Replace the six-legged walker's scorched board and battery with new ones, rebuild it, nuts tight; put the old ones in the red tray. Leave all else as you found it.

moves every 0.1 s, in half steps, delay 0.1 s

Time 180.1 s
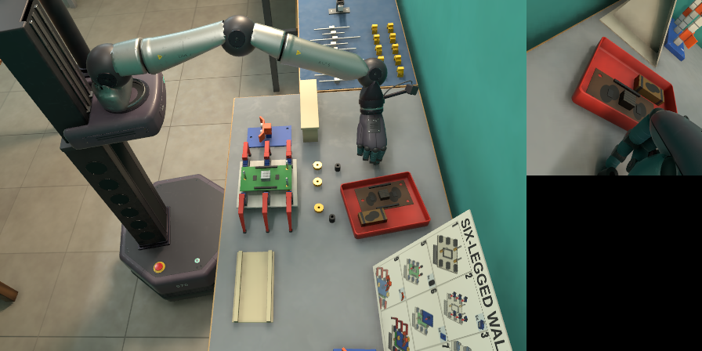C554 R553738430500600500497500400005t515531625i516559626m507543574r490540566l478539560e467659472

Rt501508498i501492497m500500497r500500497l501500497
hold
Rt500509498m500500497r500500497
Ri501492498m500500497r500500497l501501497
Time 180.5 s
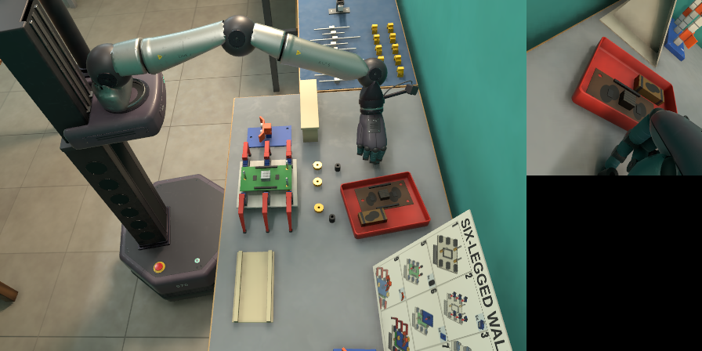C554 R553738430500600500497500400004t515532624i516558625m507544572r490540564l479539557e467659472

Rm500500497r500500497
Rt501509497m500500497r500500497
Rt501507498i501493498m500500497r500500497l500500498
R496492501t501505499i501496499m500500497l500501498
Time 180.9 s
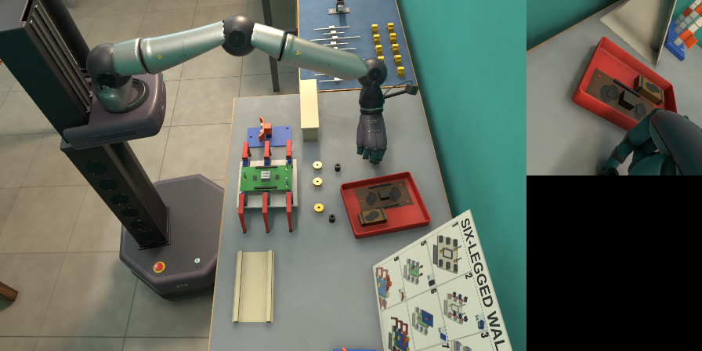C554 R553738430500600500497500400003t515532624i516558625m507544568r490540561l479540554e467659472

R496482499i501495498r499501499
R485466496l500501500
R471454492m500500501l500500501
R444446487
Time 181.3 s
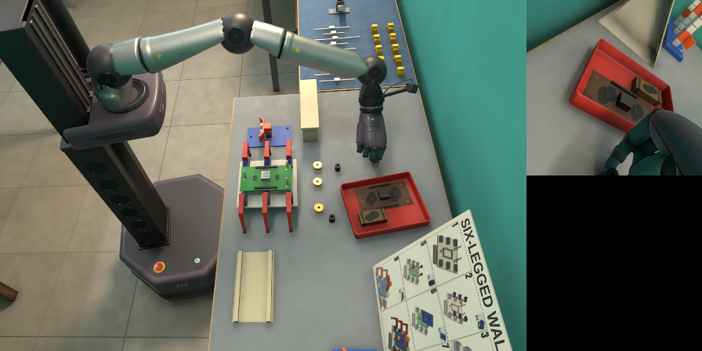C554 R553737430500600500497500400004t515532624i516558625m507544566r490541559l479541553e467657473

R421442480
R400440477
R390442474t501507498
R382446475t501508498i501493498m500500499r500501499
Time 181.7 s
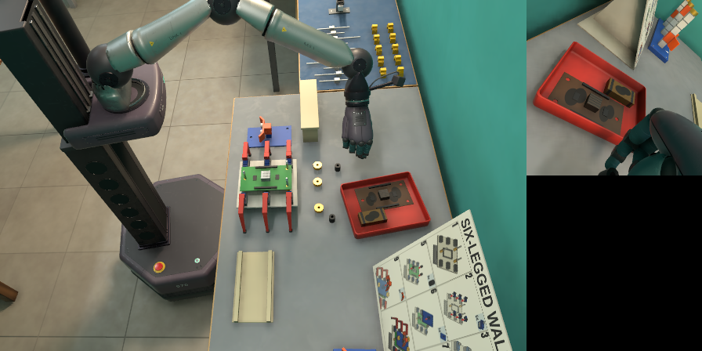C554 R540726427500600500497500400004t515532625i516558625m507544567r490541559l479541553e461637479

R380450473t501509498i501492498m500501498r500501498l500501499
R375454472t501510497i501491497l500501498
R373458468t501510497i501489497m500501498r500501498
R373460470t502511497i502489496m500500498r500501498e430420501
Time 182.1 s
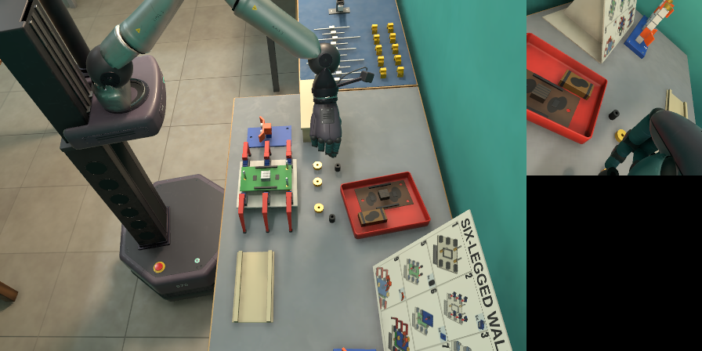C554 R520717422501600500497500400003t515533624i516558625m507545565r490542558l478541552e450618484

R375460468l500500499
R375462470
R375466470
R373470470
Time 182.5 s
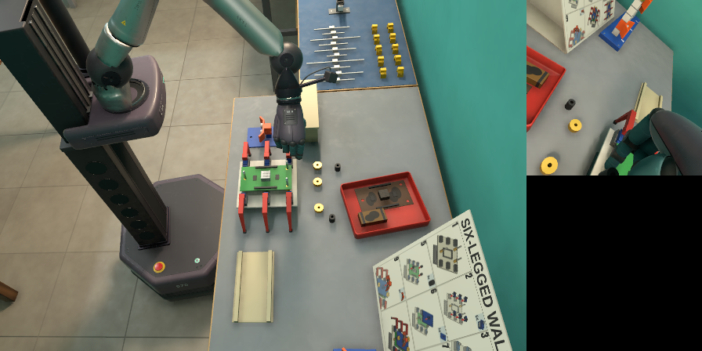C554 R497710417501600500497500400003t515533624i517557625m507545563r490543556l478542551e437604484

R373476470
R377490472
R390504474
R419520482
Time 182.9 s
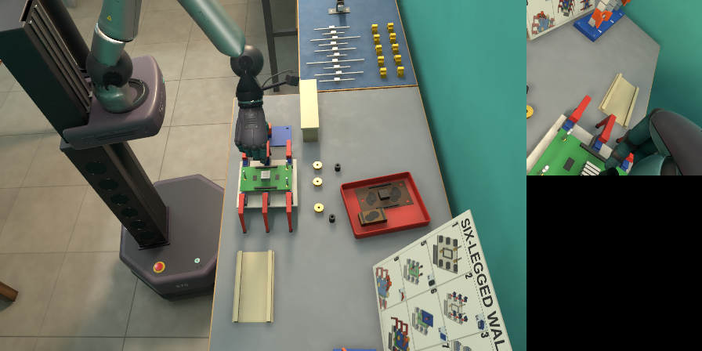C554 R475706412500600500497500400003t515533624i517557625m507545563r490543556l478542551e424595483

R450530490
R475524497
R490512497t501508498i500494498
Rt501505499i500497499m500500501r500500501l501500501
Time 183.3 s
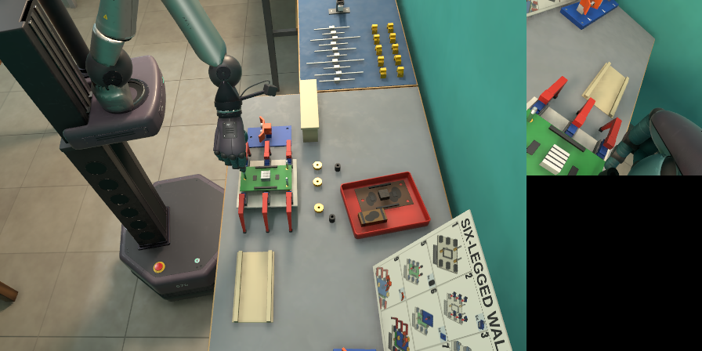C554 R464710410500600500497500400003t515533624i517557625m507545563r490543556l478542551e422594483

R498500498i500496499m500500502r500499502
Rl501499502
Rm500500502r500499502
R500500500500502500500
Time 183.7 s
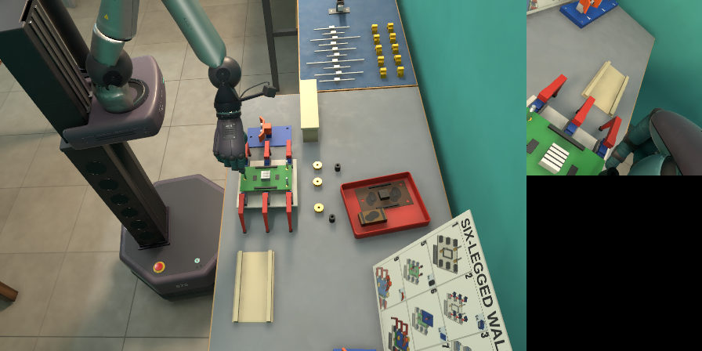C554 R464710410500600500497500400004t516533625i516559626m507545565r490542558l478541552e423594484

R502502500
R502504500
R500506498498500498500
R500506498
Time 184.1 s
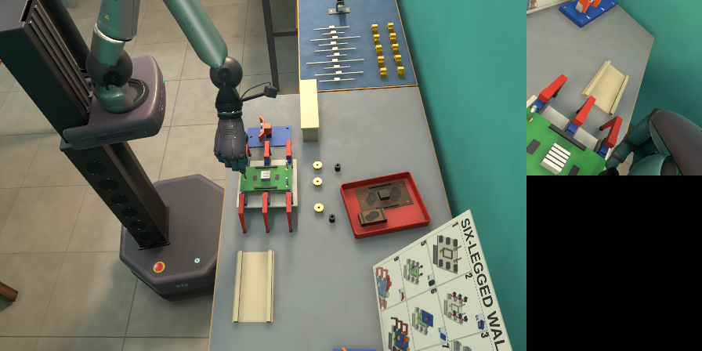C554 R465711410500600500496500400004t516533625i516558626m507545566r490541559l479541553e424595484

R498504500
R498504500
R498506500
R498506498
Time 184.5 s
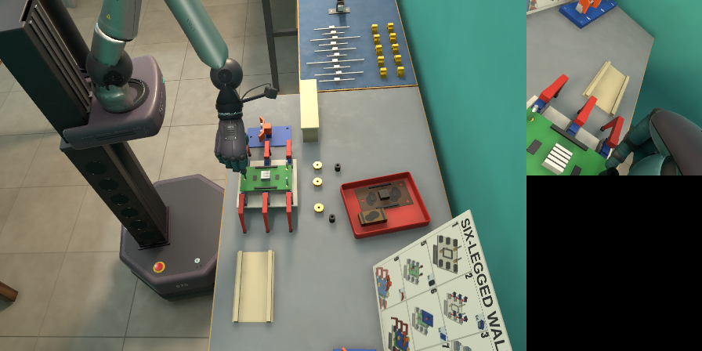C554 R465712410501600499496499400004t516533625i516558626m507545566r490541559l479541553e425596485

R498506498
R498508498
R498510498
R500512498
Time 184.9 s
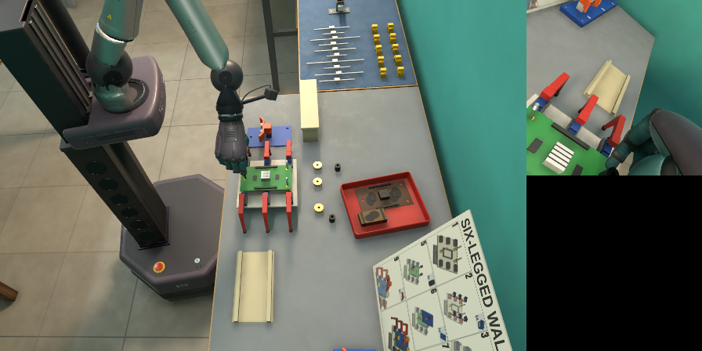C554 R465713410501600499496499400004t516533625i516558626m507545566r490541559l479541553e426597485

R500512500
R498512500
R498512498
R498512498t500505498i501494498m499499501l500500501
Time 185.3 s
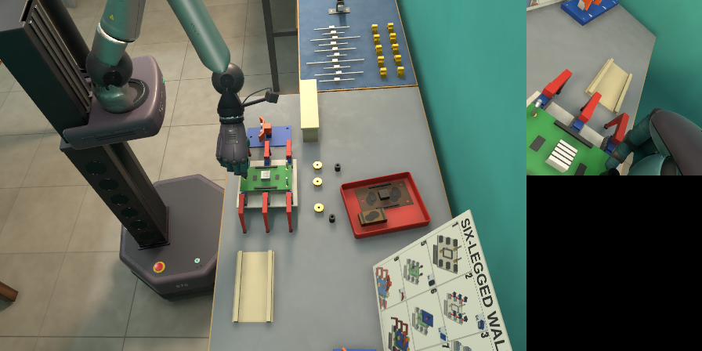C554 R465715410501600499496499400003t516533624i516558625m507545566r490541559l479541553e428598485

R498512498
R498512500
R498514500
R498514500
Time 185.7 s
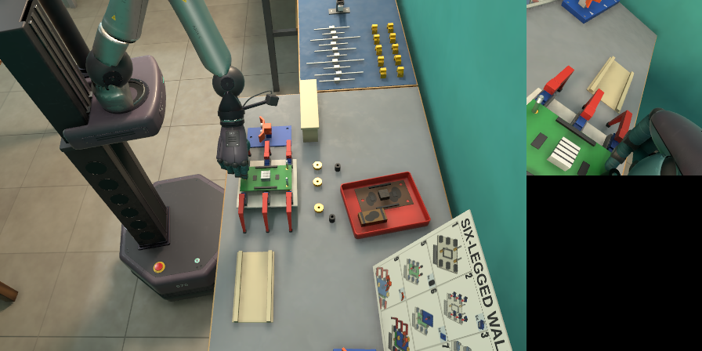C554 R465718409501600499496499400002t516533624i516557625m506544567r490541559l478541554e430600486

R498512500
hold
hold
R498500498
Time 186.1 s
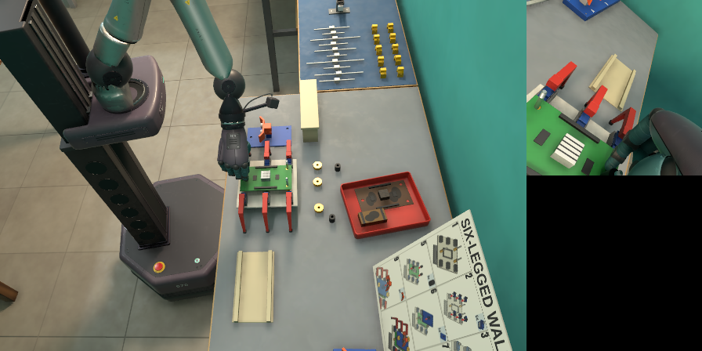C554 R465720410501600499496499400002t516534624i516557625m506544567r490541559l478541554e432601486

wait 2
Rt500503500i501497500
Rt500501500i500501500
Rt500498500i500502500
Rt500496500i499504500
Rt500493500i499508500m500500502r500500502l500500501
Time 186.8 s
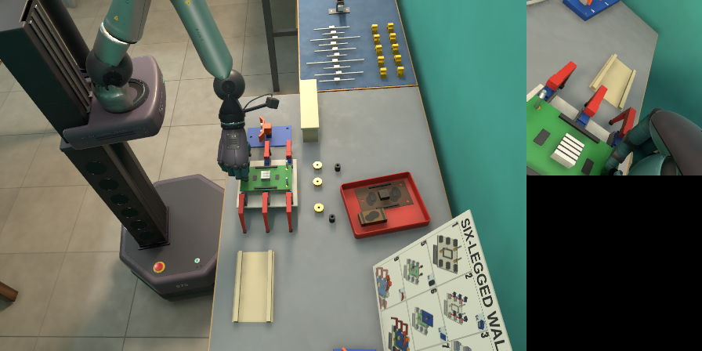C554 R465720410501600499496499400003t516533624i516558626m506544567r490541559l478541554e432601486

Ri499508500r500499504l500500502
R498500500t499498500m500500502r500499505
Rm500500502r500499504l500500502
R498490500m500500502
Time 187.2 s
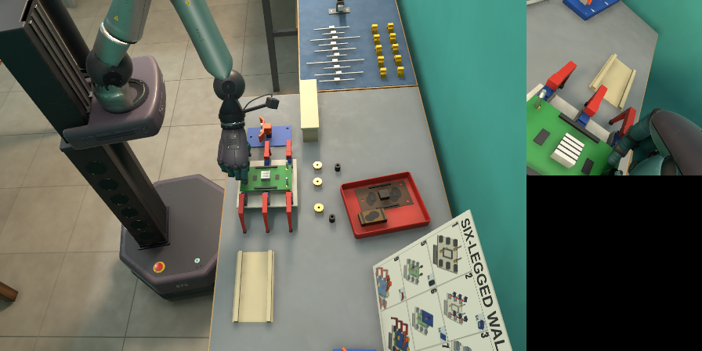C554 R465720410501600499496499400014t515526624i515566625m506544569r490541563l478540555e432601486

R498470498m500500502r500500502l500500502e470476486
R511456492m500500502e465470478
R534452481502500500500m500500502e478478471
R566460467m500500502l501500501e506496465
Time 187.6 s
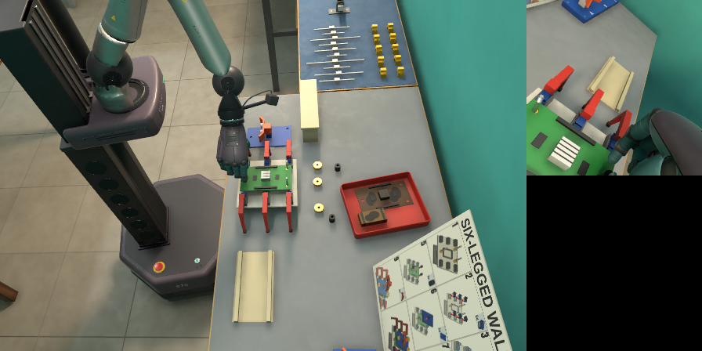C554 R465716409501600499496499400013t515527624i515567625m506543571r490540566l478540558e429598484

R595472455m500500502e533514457
R610486447m500500502
R616496445l500499501
R616506445
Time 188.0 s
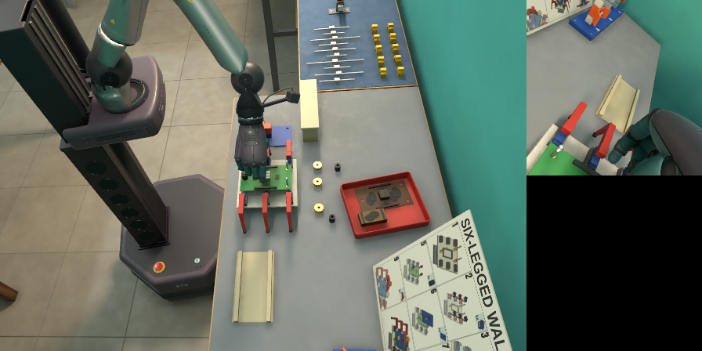C554 R480711403500600500496500400013t515527624i515567625m506543573r490540566l479540558e432600478

R614516447
R612528449
R613540451
R603556456
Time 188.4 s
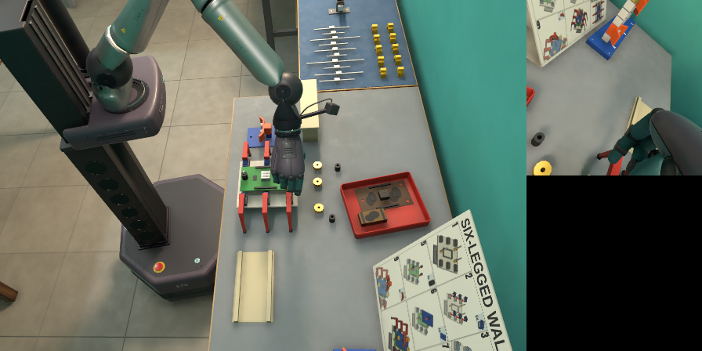C554 R501713393500600500496500400013t515527624i515567625m506543574r490540566l478539559e445610469

R584572463
R557578472
R532572484500500500500
R515552492
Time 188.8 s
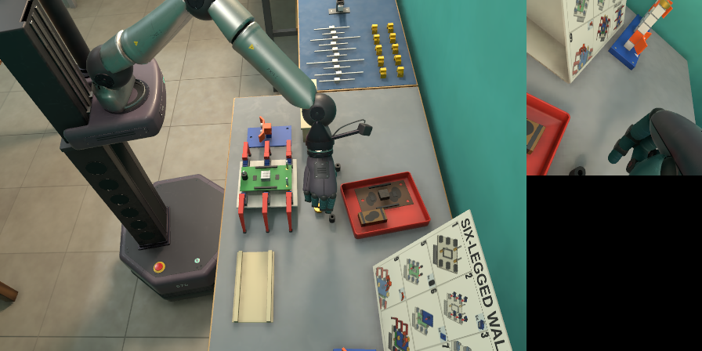C554 R517725386500600500496500400013t515527624i515567625m506543574r490540566l478539559e456626461

R506528497
R500510500
hold
hold
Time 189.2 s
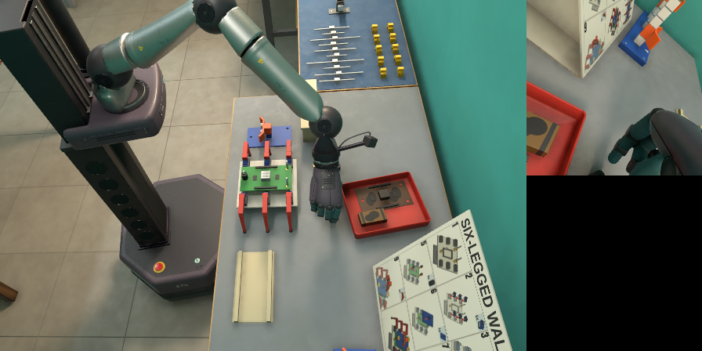C554 R519732385499600500496500400013t515527624i515567625m506543574r490540566l478539559e459632459

hold
hold
hold
R498496500
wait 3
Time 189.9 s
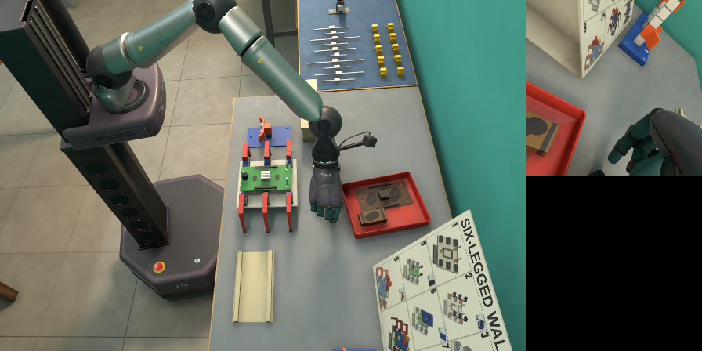C554 R519732385500600500496500400013t515527624i515567625m506543574r490540566l478539559e459632459

R498512502
R498526500500498498500
R500536500
R498534498
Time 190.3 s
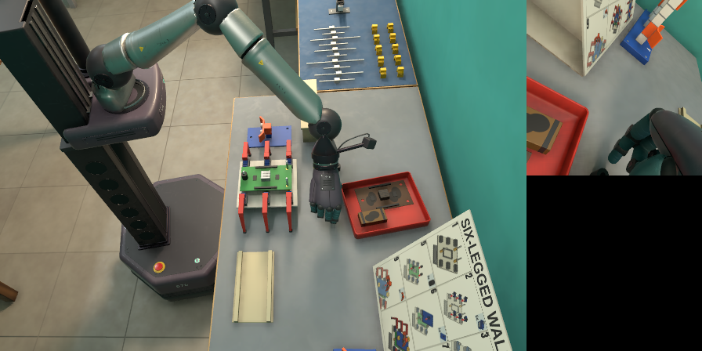C554 R519734385500600500497500400013t515527624i515567625m506543574r490540566l478539559e460633459

R498522500
hold
hold
hold
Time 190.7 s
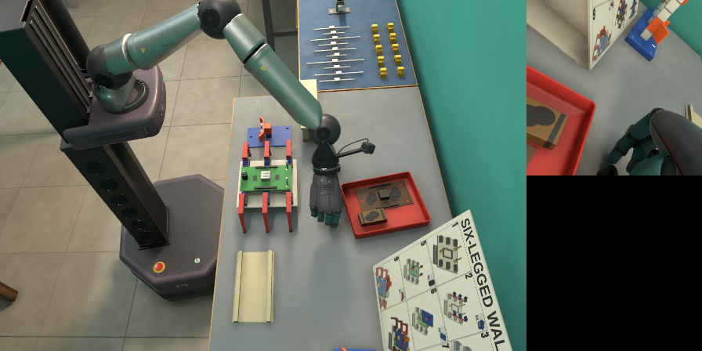C554 R519738385500600500497500400013t515527624i515567625m506543574r490540566l478539559e461636459

Rt500505500i500495500
hold
Rt500505500i500495500
Rt500504500i500495500
Rt500504500i500495500
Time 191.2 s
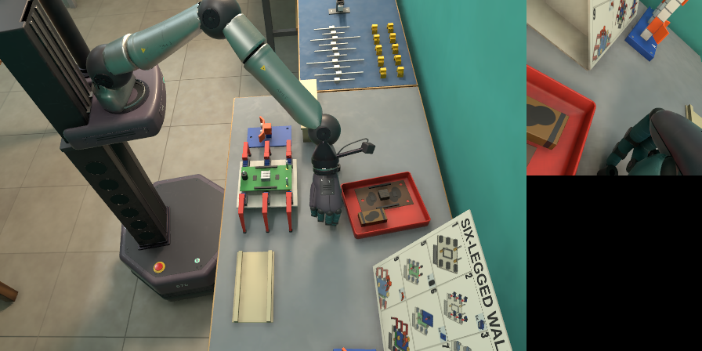C554 R519738385500600500497500400006t515532624i515562626m506543574r490540566l478539559e461636459

Rt500504500i500494500
Rt501503499i501496499
Rt501508497i501492497m500500498r500500498l501500498
Rt501512496i502489495m500500497r500500497
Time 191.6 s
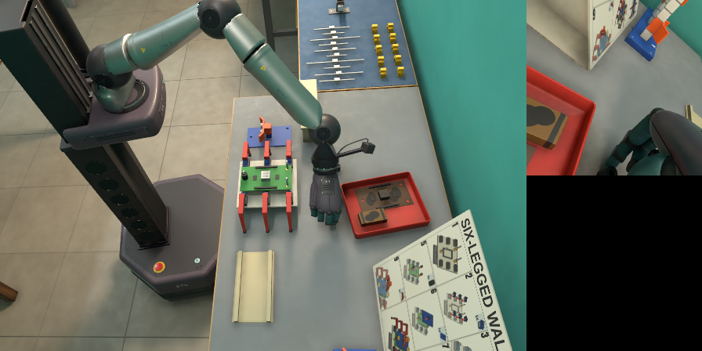C554 R519738385500600500497500400004t515533625i516560626m506543574r490540566l478539559e461636459

Rl501501497
Rt502512496i502489496m500500497r500500497
Rm500500497r500500497l500500498
Rm500500497l500500498
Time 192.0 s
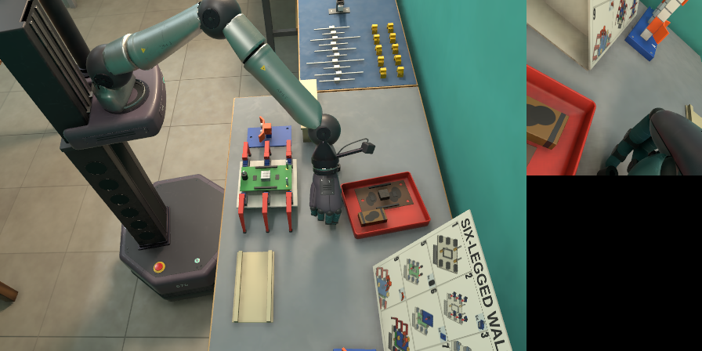C554 R519738385500600500497500400002t514534624i516559625m506544571r490540562l479540556e461636459

R498490500m500500497r500500497l500500498
R496480501
R489464506m500500497r500501497l500501498
R476450513
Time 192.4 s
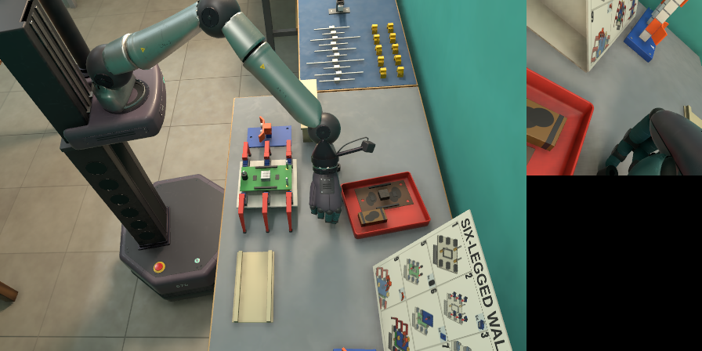C554 R519736385500600500497500400002t515534624i516559625m506544567r490540559l479540554e461635459

R455432526m500500497r500501498l500501498e465430523
R436420537
R421412547
R414412554m500501498r499501499l500500499
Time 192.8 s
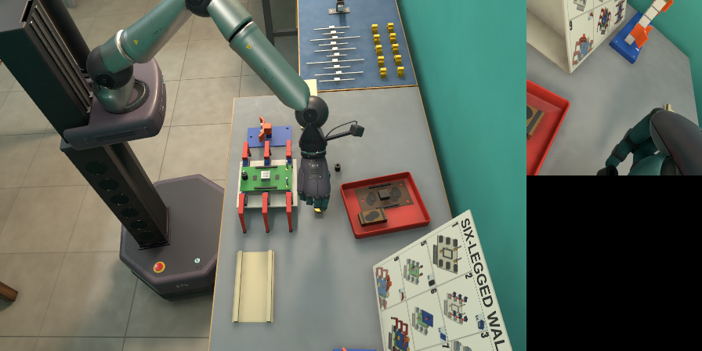C554 R511725390501600500497500400002t515534624i516559625m507544564r490541557l478541552e455623463

R413418556
R416430553
R431458543r500502499
R450484531
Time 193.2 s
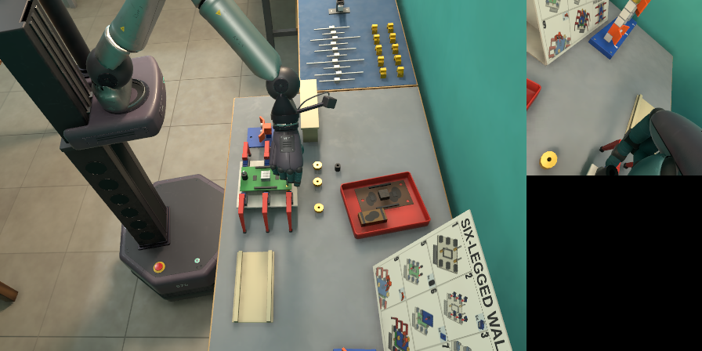C554 R496711399501600500497500400003t515534624i516559625m507545563r490542556l478541551e442607473

R472500516
hold
hold
hold
hold
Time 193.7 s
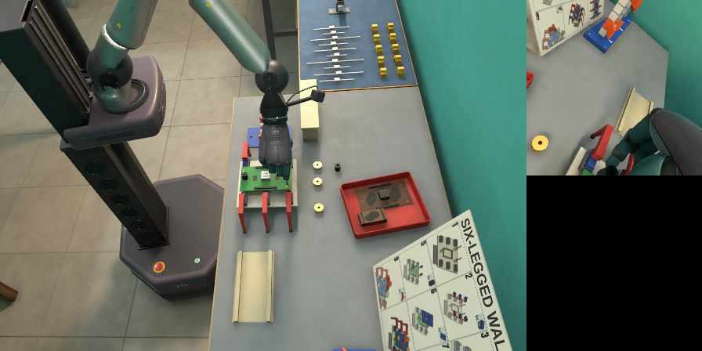C554 R492710402500600500497500400003t515534624i516559625m507545563r490543556l478541551e437603476

R500500500500502502500
R500504498
R500506498
R500506498
R500504500
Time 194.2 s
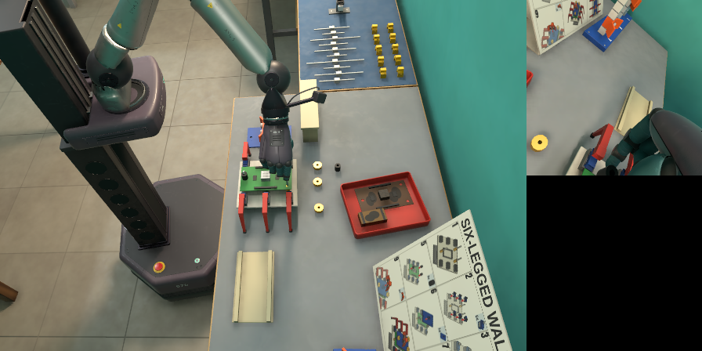C554 R492711402500600500496500400003t515534624i516559625m507545563r490543556l478541551e438604476

R500504500
R498504500
R498504498
R498506498
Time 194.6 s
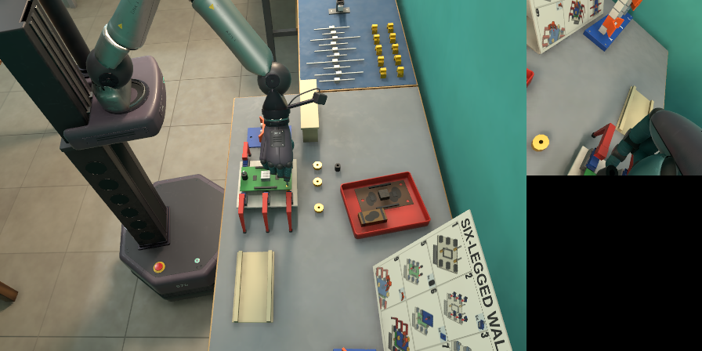C554 R492712402500600500496500400003t515534624i516559625m507545563r490543556l478541551e439605476

R500506498
R500508500
R500508500
R498510500
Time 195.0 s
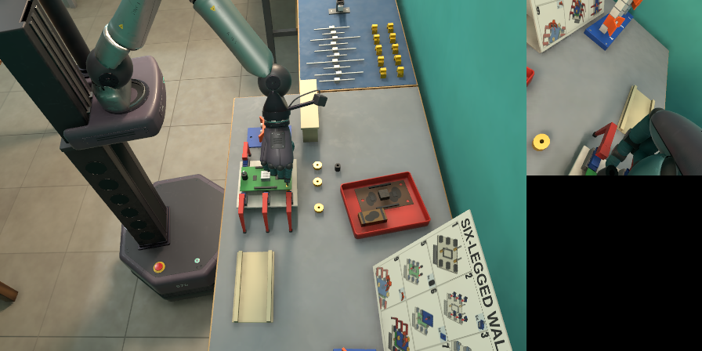C554 R492713402499600500496500400003t515534624i516559625m507545563r490543556l478541551e439605476

R498512498
R498512498
R498514498t503512497i501490497
R498514500
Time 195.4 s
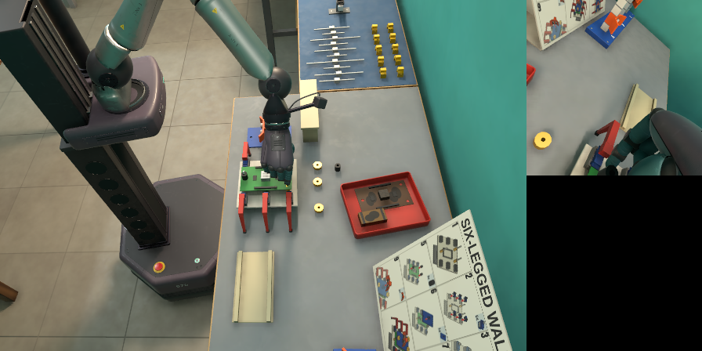C554 R492715402499600500496500400003t515534624i516559625m507545563r490543556l478541551e441607476

R498514500
R498514500
R500514498
R500512498
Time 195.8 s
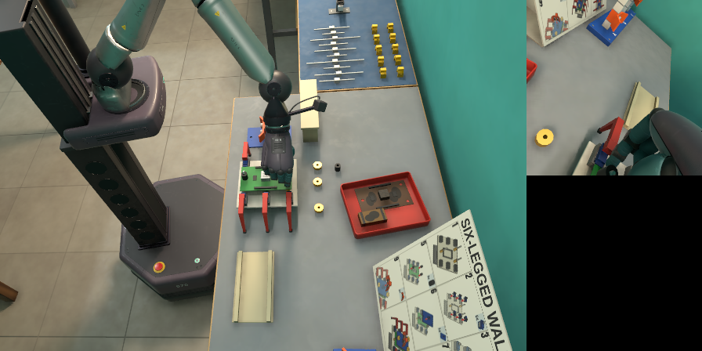C554 R492718402499600500496500400003t515535624i516560625m507545562r490543556l478541551e442608476

R500512498
hold
hold
hold
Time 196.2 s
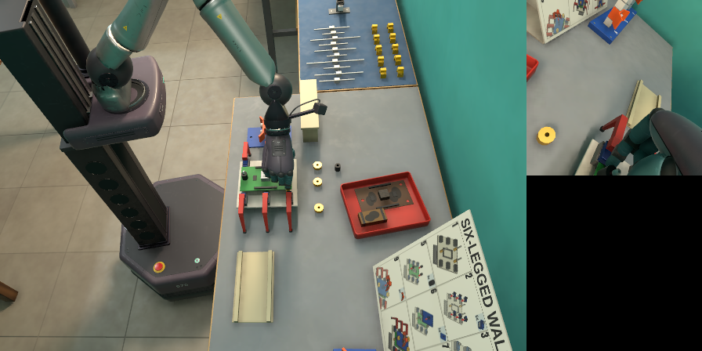C554 R492720402499600500496500400003t515534624i516559625m507545562r490543556l478541551e443609476

Rt502509498i501492498
Rt501503499i501497499
Rt500499500i500501500
Rt500497500i500503500
Rt500495500i499505500
Rt500493500i499507500m500499505r500498503l500499504
Rt500495500i499505500m500499504r500499503l500499503
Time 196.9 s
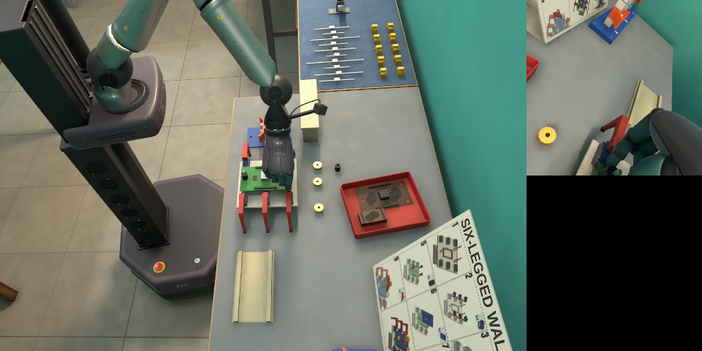C554 R492720402500600500496500400007t515531625i516562625m507545562r490543556l478541551e444610476

Rt500498500i500502500m500499507r500498506l501498506
R498496500r500499503l501500503
R498482500l500500503
R498464502m500500502r500498503l500500502
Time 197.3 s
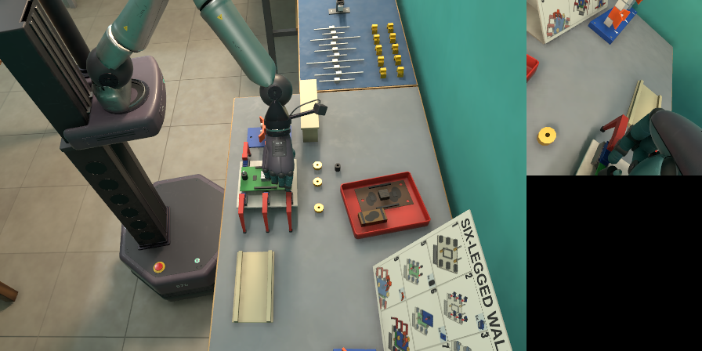C554 R492720402500600500496500400014t515527625i515567626m507543569r490541561l478540556e443609476

R507450507m500500502
R520448517m500500502r500499503
R549470534m500500502r500500502l501500501
R571498549m500500502
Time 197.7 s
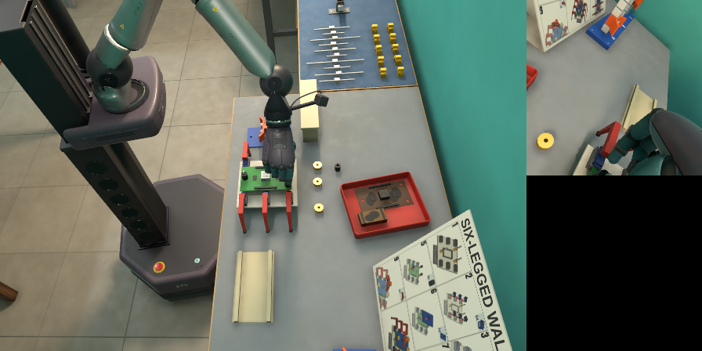C554 R494713403500600500496500400013t515527625i515567626m507543571r490539564l478540558e440606477

R584526558m499500502r500501501e540542515
R586540559r500501501l500499501
R582552560
R580558558
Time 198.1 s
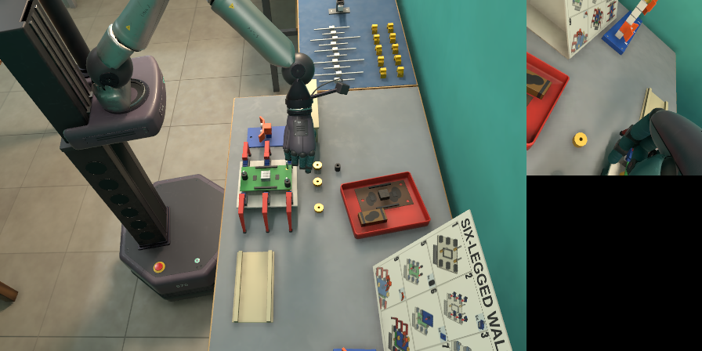C554 R508715412499600500496500400013t515527625i515567626m506543574r490540566l479539559e445612479

R573560553
R564560544
R549554534
R535546524
